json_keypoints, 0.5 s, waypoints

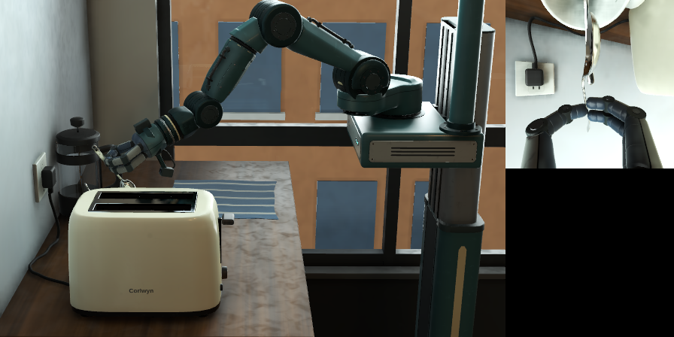R 678 319 196, 83 39 -41, -42 91 0, 0, tips 0 -10 108, 10 3 108, -10 3 109. Camera 401 1898 724, -1 -95 -32, -100 1 1
{"arm": {"points": [579.1, 273.1, 245.3, 682.5, 310.4, 196.1, 674.0, 328.5, 196.0], "thumb": [0.0, -9.8, 107.9], "index": [9.7, 2.7, 108.1], "middle": [-9.7, 3.3, 109.2]}}

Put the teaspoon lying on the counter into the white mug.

{"arm": {"points": [574.0, 270.6, 190.6, 677.4, 307.8, 141.3, 668.9, 326.0, 141.3], "thumb": [0.0, -4.9, 105.0], "index": [9.7, -0.5, 106.4], "middle": [-9.7, -0.3, 107.4]}}
